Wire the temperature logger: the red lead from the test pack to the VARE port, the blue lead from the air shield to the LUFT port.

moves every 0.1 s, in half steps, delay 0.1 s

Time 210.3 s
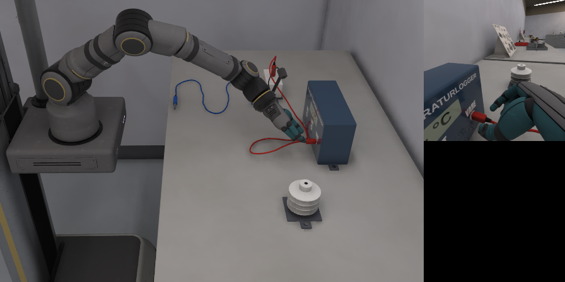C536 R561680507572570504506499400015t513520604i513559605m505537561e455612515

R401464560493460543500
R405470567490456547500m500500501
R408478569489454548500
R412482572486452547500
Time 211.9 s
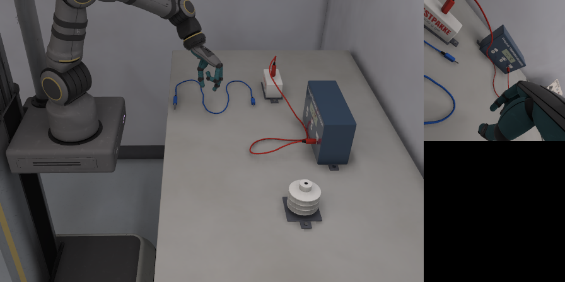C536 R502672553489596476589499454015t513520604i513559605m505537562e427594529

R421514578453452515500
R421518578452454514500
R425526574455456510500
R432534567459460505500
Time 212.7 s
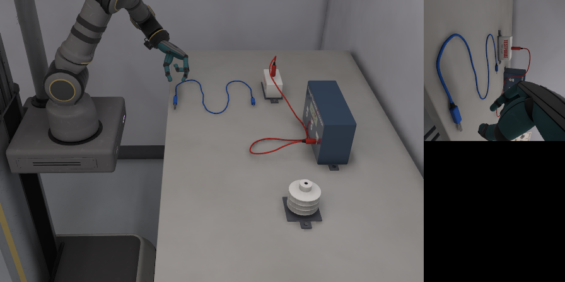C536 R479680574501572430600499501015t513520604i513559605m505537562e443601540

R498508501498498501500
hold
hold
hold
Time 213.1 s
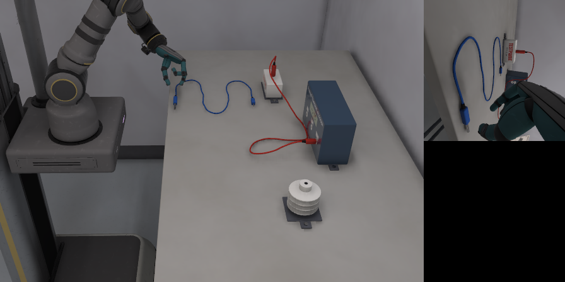C536 R478683575503570429600500503015t513520604i513559605m505537562e445603542

R502524492503502501500
R504548486
R504560484
R504554486t500502500i500497500
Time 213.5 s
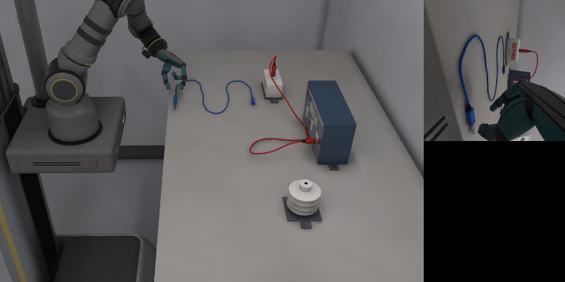C536 R478688574502571429600500503015t513520604i513559605m505537562e447604542

R501540490
R499528491t500506499i501493498m500500499
R499516494t500502500i500498500m500500501
Rt500503499i501496499m500500499
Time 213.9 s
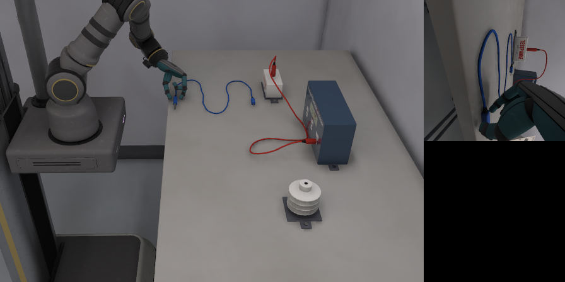C536 R478695573502571429600500503010t513523604i513554604m505537562e451608544

Rt500499501i500502501m500500501
R502500499t500501500i500499500m499500500
Rt500505499i500495499m500500499
Rt500503500i500497500m500500501
Rt500503501i500497501m500500501
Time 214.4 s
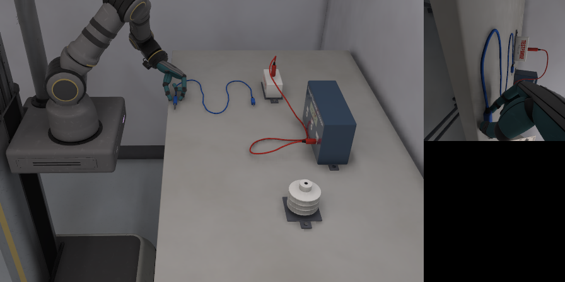C536 R478695573502571429600500503005t513526603i513552604m505537562e451608544

Ri500499501m500500501
Rt500503501i500496501
Rt500505500i501494500
Rt500504500i500496500
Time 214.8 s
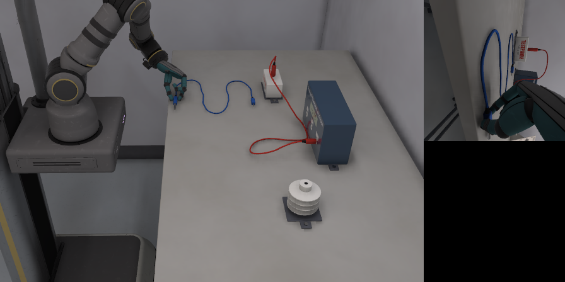C536 R478695573502571429600500503003t513527605i513550606m505536563e451608544

Rt500506498i501493497m500500499
Rt501511496i502488495m500500497
Ri502489495
Rt501507498i501494498m500500497
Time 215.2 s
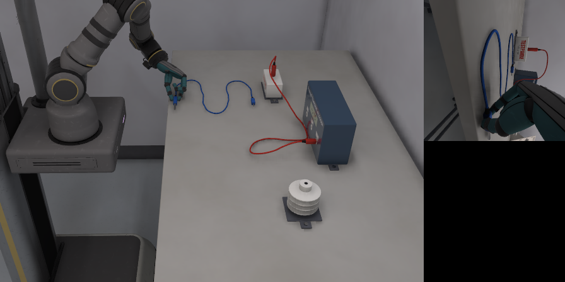C536 R478695573502571429600500503001t513528605i513548606m505537561e451608544

Rm500500497
hold
Rm500500497
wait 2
R504482500m500500498
R513464502501502502500
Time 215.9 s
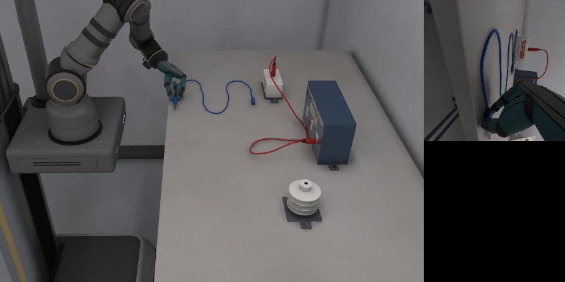C536 R478695573502571429600500503001t513528605i513549606m505537556e451608544

R534438503504504500500
R558424501509506499500
R588414488518512499500e472472452
R609412472525516499500
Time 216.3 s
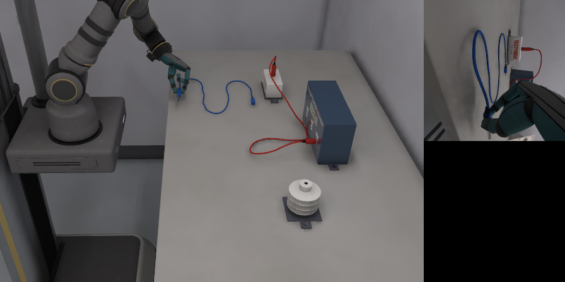C536 R484686574500573432600500500002t513528605i513549606m505537555e446603539

R620418452531520498500
R622426436535522496500i501492498
R617434423538524494500t501509497i502491497m500501499
R614438413539526491500t501510497i502490496
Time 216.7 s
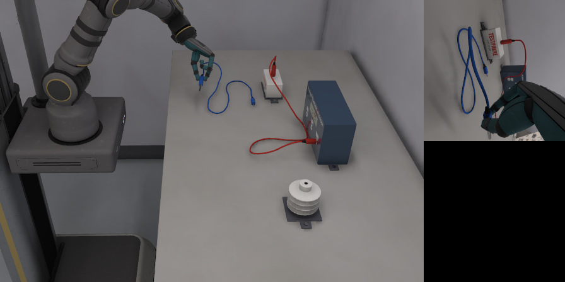C536 R501674568494583444599501490002t513528605i513549606m505537555e443601532

R609444405541528490500t501509497i502491497m500501498
R606450399541528488500t501510496i501490496
R600454394543528487500t501509497i501492497
R595458389542528485500t501510497i501490496
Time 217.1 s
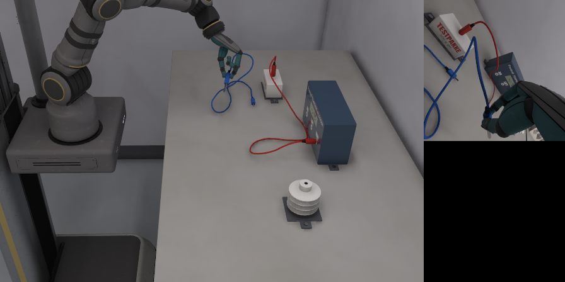C536 R522664552491595469596501472002t513529604i514548605m505538553e441600522

R588460384541530483500t502511497i502489496
R584462382540530481500t502513496i502487495
R580466378541530479500t502514495i502486495
R576468375540530477500
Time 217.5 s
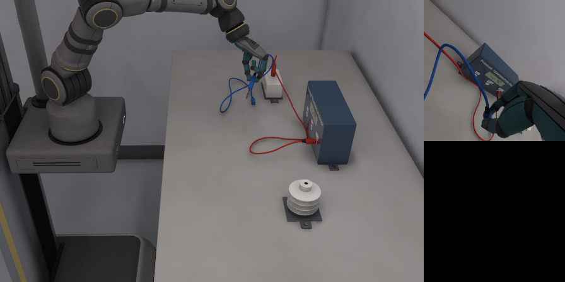C536 R535658536495600491591501458001t513529604i514548605m505538553e442601516

R571472371539530475500
R566476370538530474500
R559478366537530472500
R554482365534530471500
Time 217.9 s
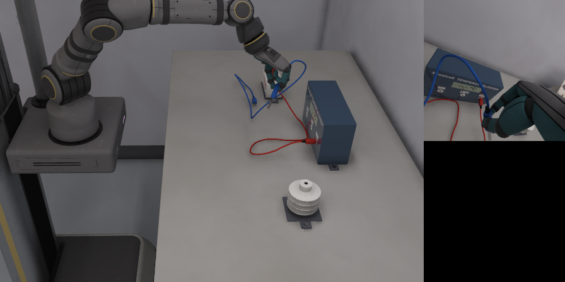C536 R550653513511598517581501441001t513529604i513548606m505538553e444607504

R548484364533530469500
R543488359532530468500
R535492357529528467500
R527498355528528465500
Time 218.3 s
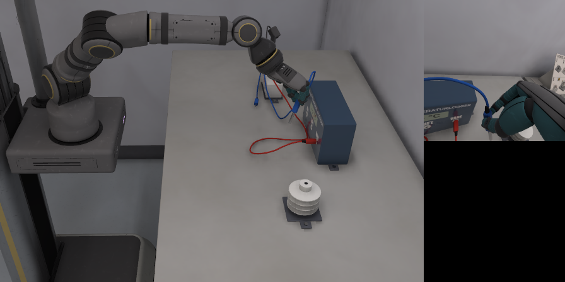C536 R559650491532589532570501428001t513529604i513548606m505538553e445614495

R514506353527528466500
R501516354525528467500
R485528366518524471500
R473538386514518476500t501509497i502490496
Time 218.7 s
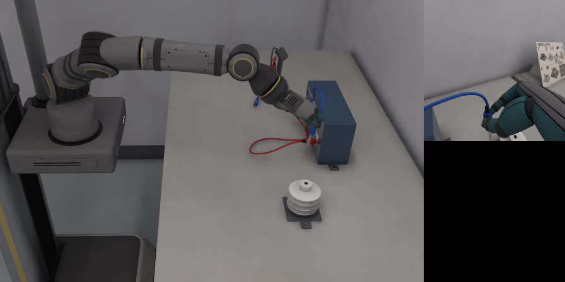C536 R562651466553576538558501418001t513529604i513548606m505538553e443621486

R470544420t501505499i501493498
R474546451505506493500m500500501
R484534477
Rt501507498i501494498
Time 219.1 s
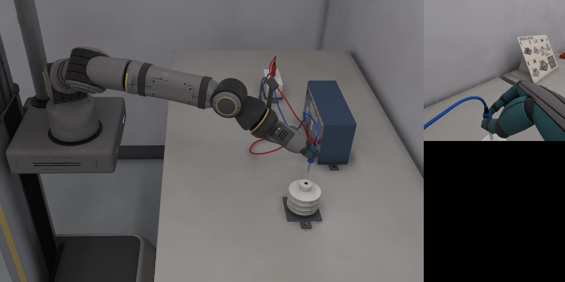C536 R557658453562569538552500415002t513528605i513548606m505538553e438624480

hold
hold
hold
hold
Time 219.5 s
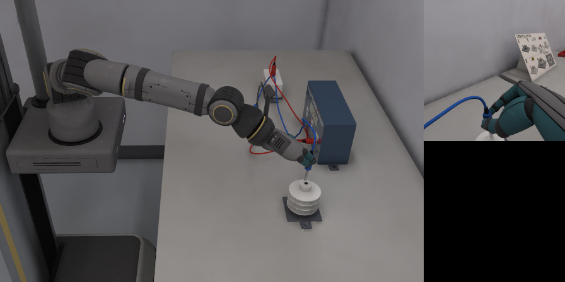C536 R557659452562569538552500415002t513528604i513549606m505538554e438624480

hold
hold
hold
hold
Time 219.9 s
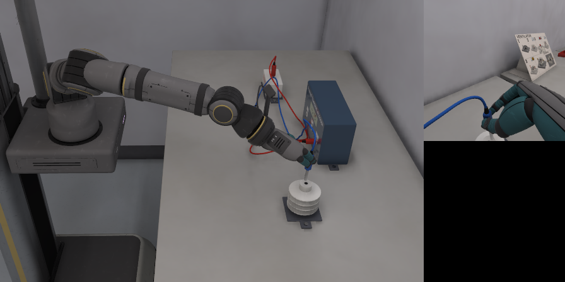C536 R557659452562569538552500415002t513528604i513549606m505538554e438624480

R500510504505500493500
R501518506509500488500
R500522504509500488500
R501520502
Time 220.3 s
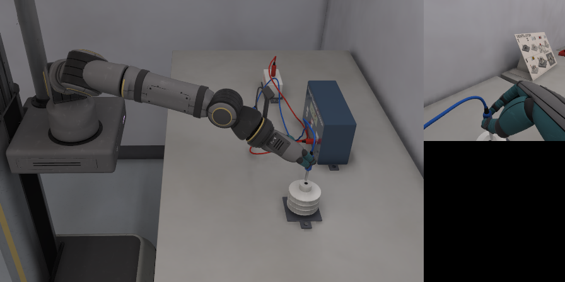C536 R557661453565565540552501415002t513528604i513549606m505538554e437625479

R500518500
R500516500
R501510502
hold
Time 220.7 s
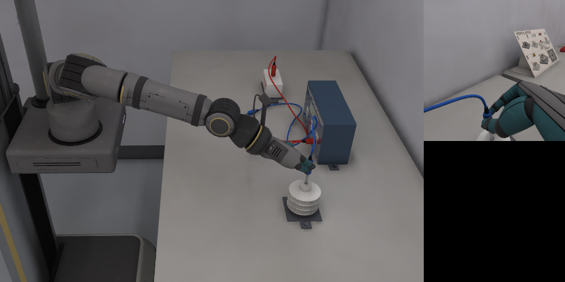C536 R557664453566563541552501415002t513528604i513549606m505538554e437626478

R501502502
hold
hold
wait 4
R499502503t502511497i502490496m500499501
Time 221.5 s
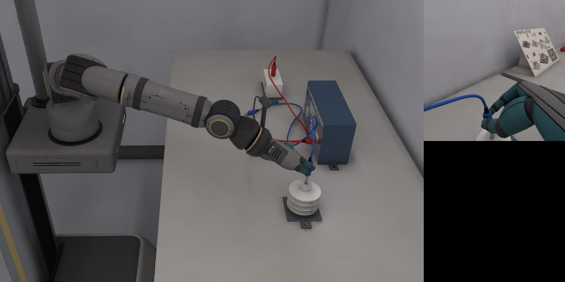C536 R557664453566563541552501415002t513528604i513549606m505538554e437626478

Rt502515495i502486494
R498506501i502486494m500500499
R500506500
R500510500t503515495
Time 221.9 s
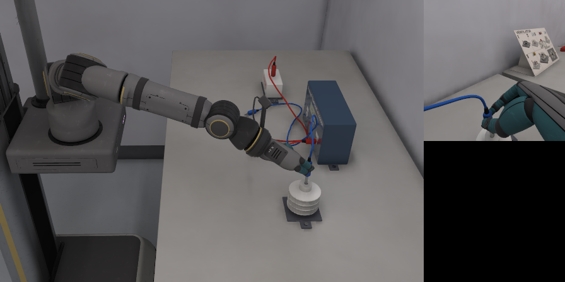C536 R557665453566563541552501415001t513529604i513548605m505537554e437626478

R501510502
R501514502
R500518500t502518493i503483493
R500524500t502521491i504481491
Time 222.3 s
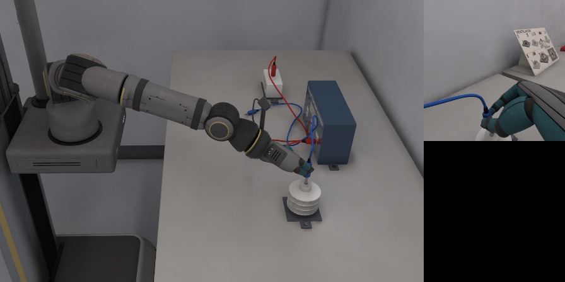C536 R557666453566563541552501415001t514529604i513548605m505538553e437626478

R501530502t502524489i504478489
R502530503t502526488i503474487
R501532502t503528486i506472484
R501530502t502529485i506471483
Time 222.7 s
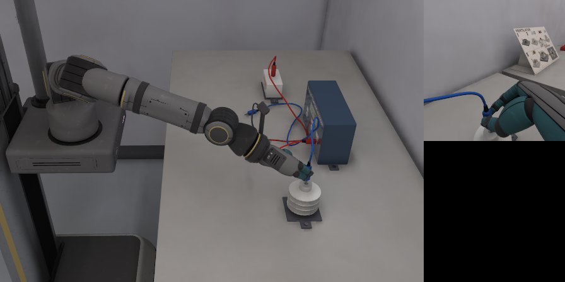C536 R557669453567563541552500415000t515530604i514548605m505538553e437627478

Ri506470482
Ri506470483
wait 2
R499504503
R499498503500500500500
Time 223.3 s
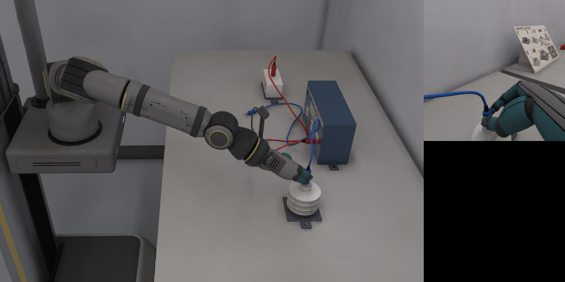C536 R557671453566563541552500415000t515530604i514548605m505538553e437628478

hold
R499498503
hold
hold
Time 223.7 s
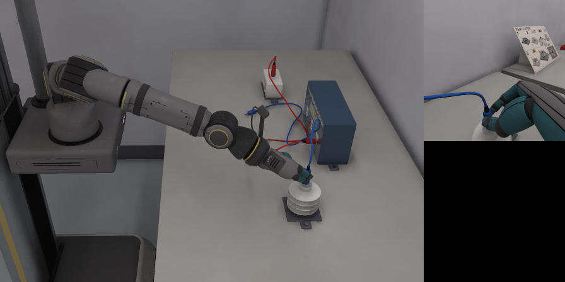C536 R557671453567563540552500415000t514531604i513548605m505538553e437627478

R498498501t501515494i503483493
Rt501500500i500499500
Rt500499500i499501500
Rt500498500i499501500
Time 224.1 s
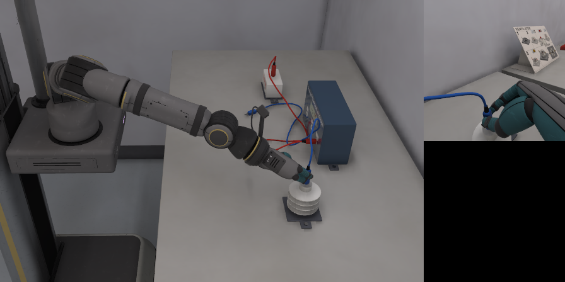C536 R557670453566563541552500415002t514529604i513551606m505538553e437627478

Ri500501499
Rt500497500i500502499
Rt500492500i500508499m500499503
Ri500509499m500498504
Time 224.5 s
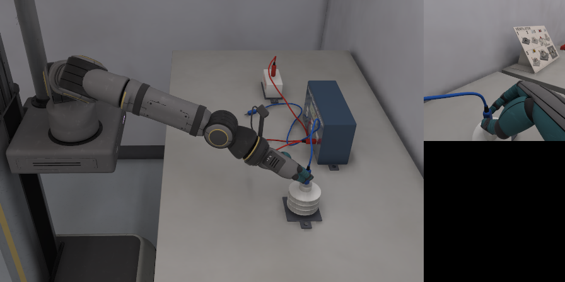C536 R557670453566563541552500415005t513527604i513553605m505538553e437627478

Rt499494500i499506500m500499506
Ri499502500m500500505
R494490497m500501505
R484478493i500499500m500500502
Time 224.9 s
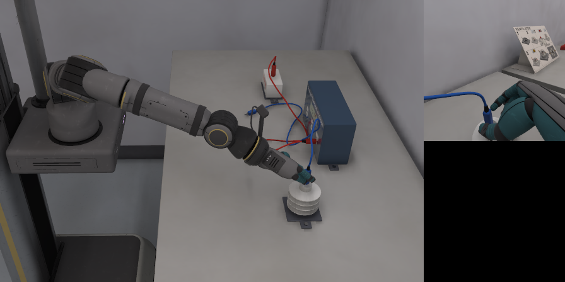C536 R557670453566563541552500415015t513520604i512560605m505536559e437627478

R464460491m500500502
R443444494498500504500e445456504
R422434517495500507500e431428524
R408436549490500515500m500500501e423404551
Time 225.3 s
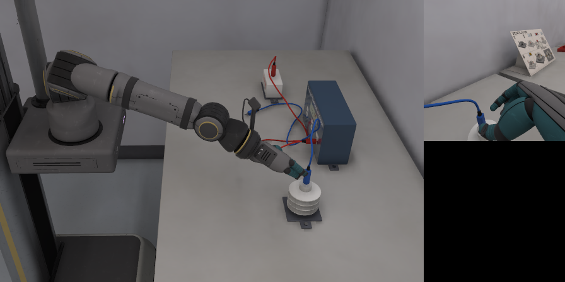C536 R548662452566564540552500414015t513520604i513559605m505536562e429621478

R409454587489498520500e430394579
R418474614484498525500
R435492632485498527500
R448504641484500528500
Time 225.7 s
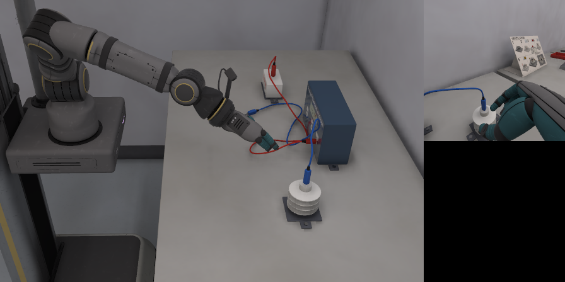C536 R535656466559573535552499415015t513520604i513559605m506536562e420607489

R460514646485500530500
R469520650485500530500
R479524651485498530500
R485528650484498528500
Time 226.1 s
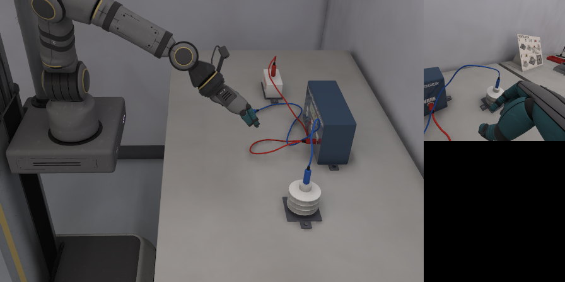C536 R527659493545585527552500415015t513520604i513559605m506536562e419594516

R492530650485498527500
R496532648484500525500
R503534646484500525500
R510538645484500525500
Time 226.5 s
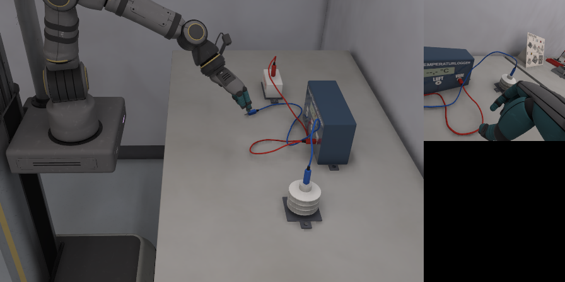C536 R525665518531593519552500415015t513520604i513559605m506536562e422593521

R519544644486500524500
R525550643485500522500
R530556633487500521500
R535558616489498518500
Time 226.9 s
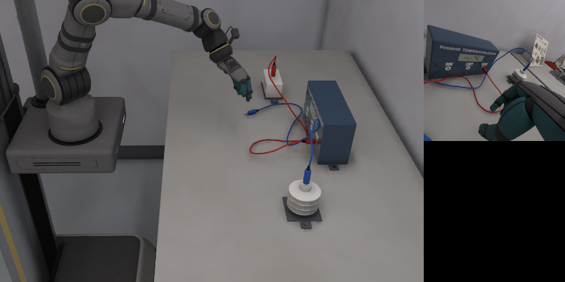C536 R528671538520597512552500415015t513520604i513559605m506536562e436599516

R534558587494498513500
R529554555495498507500
R520542527
R511524512
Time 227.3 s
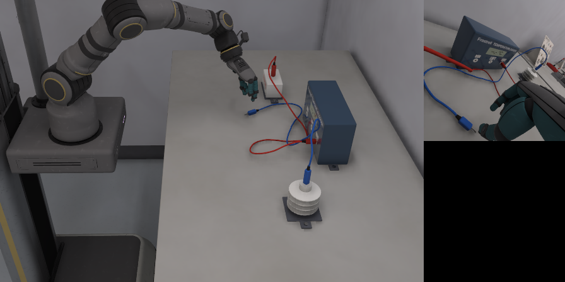C536 R533681552512599507552500415015t513520604i513559605m506536562e454609520

hold
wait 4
R501498497
hold
hold
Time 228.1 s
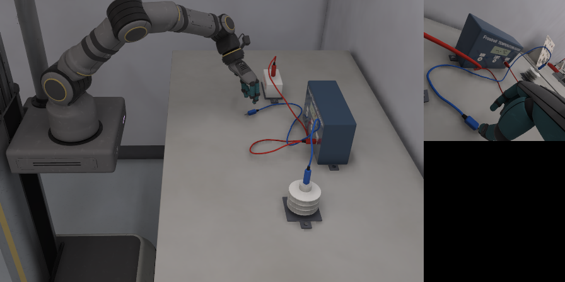C536 R534683553512599507553500415015t513520604i513559605m506536562e456611521

hold
R508524502
R515548505500502500500
R516560507
R513554506t500502500i500498500
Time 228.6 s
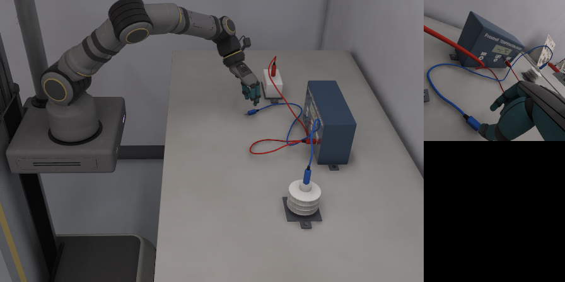C536 R535686553512599507553500415015t513520604i513559605m506536562e458613522

R506540503500500500500t500501500i500499500
R503530501t501506499i501494499m500500499
Rt500502500i500497500m500501500
R500508500t500503500i500496500
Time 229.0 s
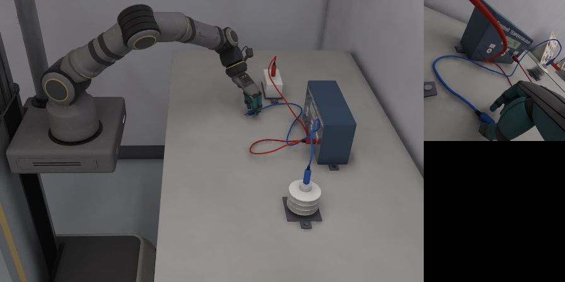C536 R537694554512599507552500415010t513523604i513556605m506536562e462617523

Rt500499501i500501501m500500501
Rt500501500i500499500
Rt500506499i501494499m500500499
Rt500504500i500495500m499500500
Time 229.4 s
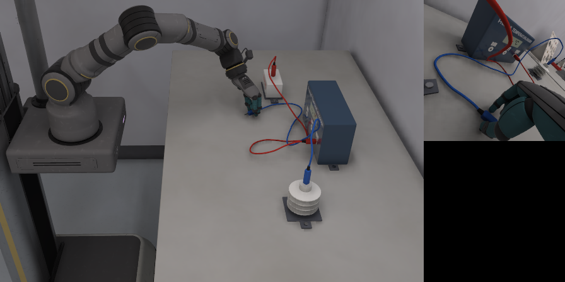C536 R537695554512599507552500415009t513524604i513555605m506536562e462618523

hold
Rt500502501i500497501m500500501
Rt499503500i500496500
Rt500504500
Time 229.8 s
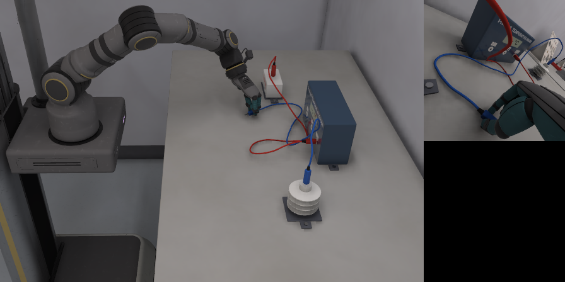C536 R537695554512599507552500415003t513527604i513550606m505537562e462618523

Rt500503499i501495498
Rt501508497i502490496m500500498
Rt502513495i503486494m500500497
Rt502514495i502487495
Rm500500497
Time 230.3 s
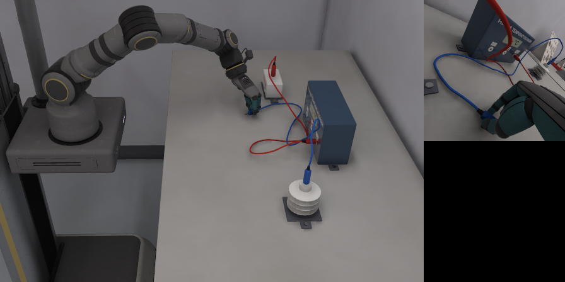C536 R537695554512599507552500415001t513528604i514548605m505537560e462618523

Rm500500497
hold
Rm500500497
hold
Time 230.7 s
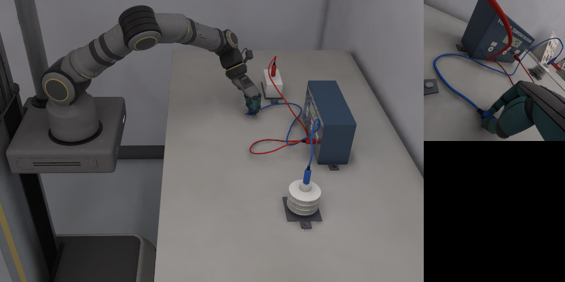C536 R537695554512599507552500415001t513529604i513548605m506537556e462618523

hold
R495490491500494500500m500500498
R487480482500486500500
R474476467500472500500
R460480454501458502500m500501498
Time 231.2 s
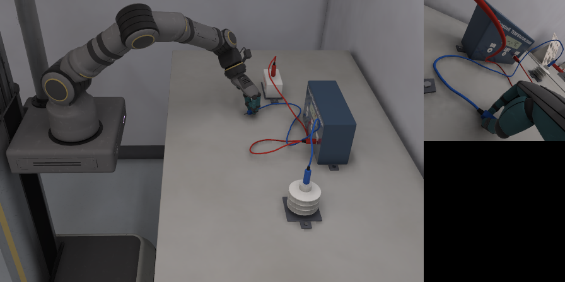C536 R536693553512599507556500417001t513529604i513548605m506537555e461616522

R449486439501446502500
R439490431501438502500e400438442
R434496425500432500500e391442452
R432502426500432500500
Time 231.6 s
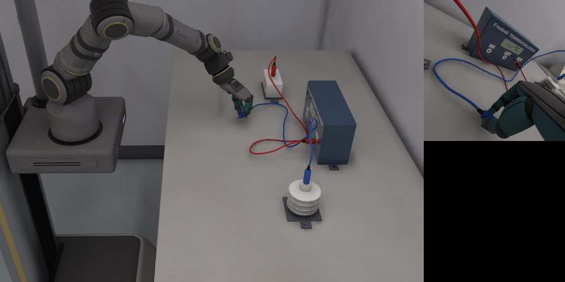C536 R527691543509599511579500438001t513529604i513548605m506538553e448606514

R437506430500436500500
R444510440501442502500
R458518451501454502500
R470522464501468502500t501510497i502490497
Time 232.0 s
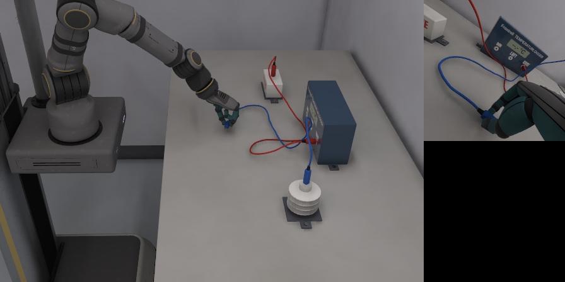C536 R516692531504599513597500474001t513529604i513548605m506538553e430598508

R482518480501482502500t500503499i500497499
R492510491t500499500i500501500
Rt500498500
R502502499500500500500t500498500i500502500
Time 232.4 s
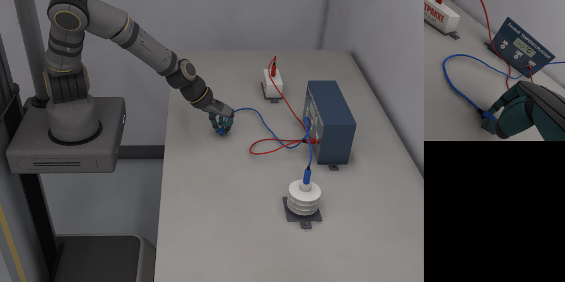C536 R513695529502599514598501482004t513527604i513550605m506538553e428599507

Rt500498500i500502500
Rt500495500i499507500m500500501
Rt500494500i499508500m500501503
Rm500500504
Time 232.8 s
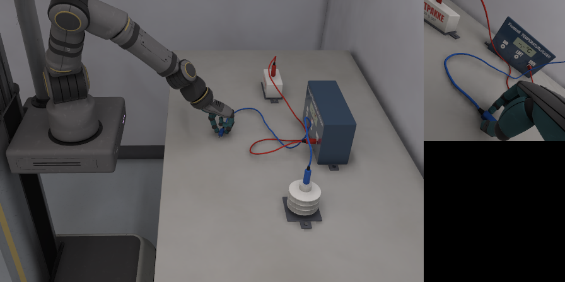C536 R513695529502599514598500482009t513524604i513554605m506538553e428599506

Ri500503500m500499506
Rm500499504
Rm500500503
Rm500500502
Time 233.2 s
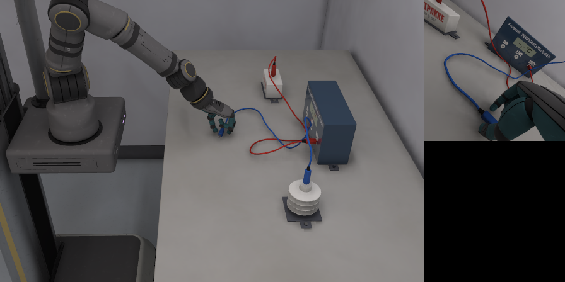C536 R513695529502599514598500482015t513520604i513558605m506537560e428599506

hold
Rm500500502
hold
hold
Rm500499501
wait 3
R501496502491500501500
R502494503481502504500
R503490505467502507500
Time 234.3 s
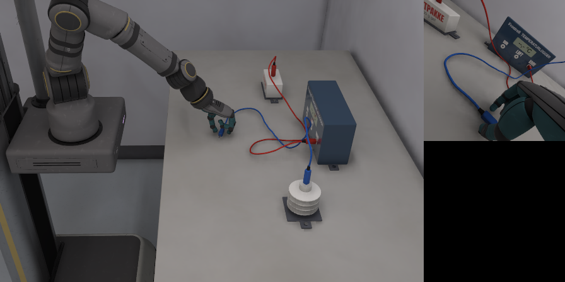C536 R513695529502599513598500482014t513520604i513558605m506536562e429599507

R501492506458504508500
R502494508450504510500
R503496510446504510500
R503500510445504513500
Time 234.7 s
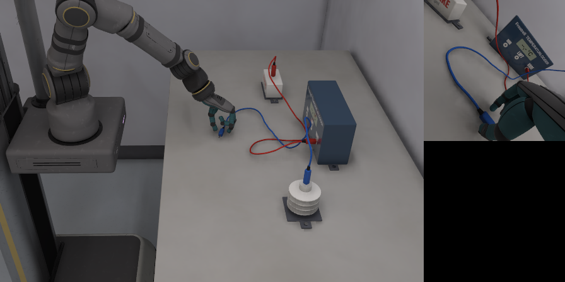C536 R513694529498600491598500480014t513520604i513558605m506536562e432598511

R502502508445504513500
R502506508445504513500
R502508508444504511500
R502510508447504512500
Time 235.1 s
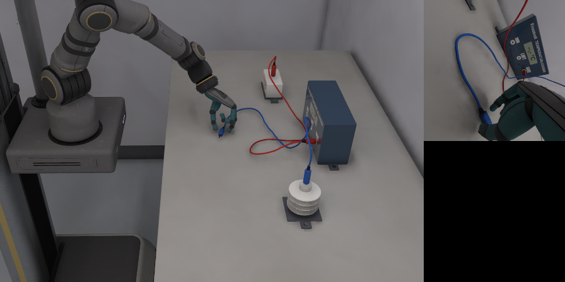C536 R514694529489590457597501477014t513520604i513558605m506536562e445603515

R501512506453504511500
R501512506461504509500
R500510504472502507500
R501506502481500504500
